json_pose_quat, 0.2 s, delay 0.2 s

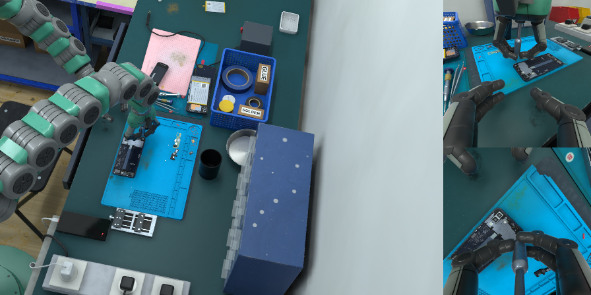R 673 183 40, 1 0 -100, 92 38 1, 1, tips 0 -10 129, 12 6 130, -12 9 130. L 611 279 51, 47 -72 -52, -84 -54 0, 40, tips 0 29 145, 12 -28 146, -12 -28 147. Camera 455 -762 1531, 26 48 -84, 95 -29 13
{"right": {"position": [0.673, 0.183, 0.040], "rotation": [0.002, 0.556, 0.831, 0.002], "gripper": 0.001, "thumb": [0.000, -0.010, 0.129], "index": [0.012, 0.006, 0.130], "middle": [-0.012, 0.009, 0.130]}, "left": {"position": [0.611, 0.279, 0.051], "rotation": [0.234, 0.764, -0.417, 0.433], "gripper": 0.040, "thumb": [0.000, 0.029, 0.145], "index": [0.012, -0.028, 0.146], "middle": [-0.012, -0.028, 0.147]}}

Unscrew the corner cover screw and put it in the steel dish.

{"right": {"position": [0.675, 0.179, 0.036], "rotation": [0.000, 0.348, 0.937, 0.002], "gripper": 0.000, "thumb": [0.000, -0.008, 0.127], "index": [0.012, 0.005, 0.129], "middle": [-0.012, 0.007, 0.129]}}
